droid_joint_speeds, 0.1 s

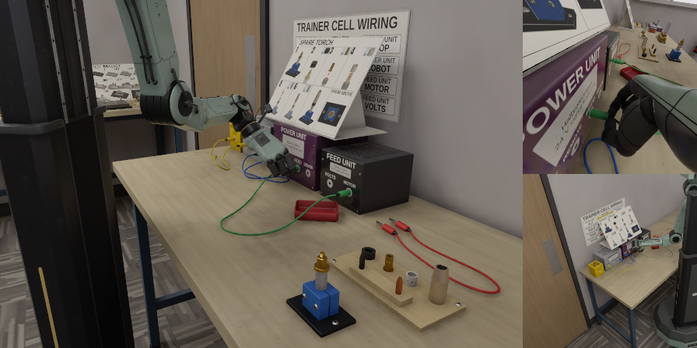R joints -74 7 78 -43 -94 142, 368 372 35, 39 25 -89, 53 -85 -1, 0, tips 22 45 128, 26 66 130, 8 54 76, -13 51 67. Torso joints 831. Base. Camera 423 -795 430, -11 94 -32, 99 11 -1

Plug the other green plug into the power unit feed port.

[0.02, 0.04, -0.05, 0.00, 0.02, -0.01, 1.00, -0.010, -0.100, 0.050, -0.020, 0.100, 0.050, 0.000, -0.010, 0.050, 0.000, -0.010, 0.040, 0.000, 0.000, 0.000, 0.00]
